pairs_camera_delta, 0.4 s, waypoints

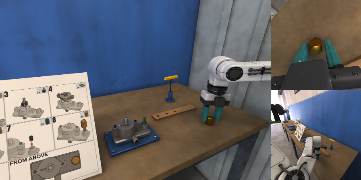R 327 121 577, 2 93 37, -100 0 6, 40. Base. Camera 364, -2 -93 -37

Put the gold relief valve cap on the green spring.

grip=-40 | base forward=+0 left=+0 turn_left=+0.0
